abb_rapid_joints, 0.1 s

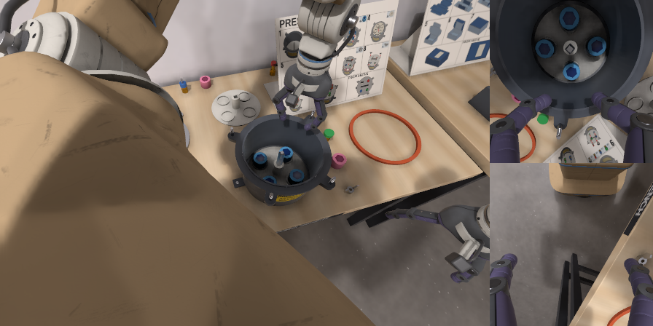R joints 93 5 -96 82 -84 3 77, 398 -93 128, 0 0 -100, 0 100 0, 126, tips 0 -74 146, 0 74 147. L joints 117 38 -116 116 -73 15 101, 359 269 189, 0 -1 -100, -43 90 -1, 48, tips 0 33 146, 0 -32 146. Torso joints 512. Base. Head 55 60. Camera 60 56 585, 28 41 -87, 82 -57 0
T_ROB_R: MoveAbsJ [93.2,5.1,-96.3,81.6,-84.3,2.9,76.6], vmax, fine, tool0;
T_ROB_R: g_MoveTo 126.1;
T_ROB_R: Set_thumb [0.0,-74.4,146.1];
T_ROB_R: Set_index [0.0,73.6,146.7];
T_ROB_L: MoveAbsJ [117.3,37.8,-115.6,115.9,-72.7,14.6,100.9], vmax, fine, tool0;
T_ROB_L: g_MoveTo 48.0;
T_ROB_L: Set_thumb [0.0,32.6,146.0];
T_ROB_L: Set_index [0.0,-32.0,146.3];
Set_torso [512.5];
Set_base [0.0,0.0,0.0];
Set_head [55.0,59.9];

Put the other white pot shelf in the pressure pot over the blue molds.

T_ROB_R: MoveAbsJ [93.5,5.1,-96.1,81.8,-84.6,3.1,76.7], vmax, fine, tool0;
T_ROB_L: MoveAbsJ [118.9,38.2,-117.2,116.5,-72.1,14.9,99.8], vmax, fine, tool0;
T_ROB_L: g_MoveTo 47.7;
T_ROB_L: Set_thumb [0.0,33.3,145.9];
T_ROB_L: Set_index [0.0,-32.2,146.4];
Set_torso [510.2];
Set_base [0.0,0.1,0.0];
